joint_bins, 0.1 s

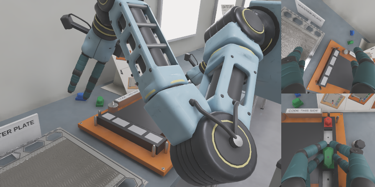R joints 28 12 -73 128 -4 -103 149, 361 46 104, 62 17 -76, 26 -96 0, 4, tips 19 -10 129, 19 11 129, -19 17 131, -19 -18 131. L joints -45 44 84 140 -97 98 -40, 300 469 266, 55 6 -83, 62 -69 36, 112, tips 19 66 131, 19 -66 131, -19 -66 131, -19 66 131. Torso joints 740. Base. Camera -183 688 449, 71 -57 -41, -61 -79 4

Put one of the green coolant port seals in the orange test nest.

127 128 128 126 127 129 129 0 128 128 128 128 128 128 128 128 128 128 128 128 128 128 128 128 128 128 128 255 128 128 128 128 128 128 128 128 128 128 128 128 128 128 128 128
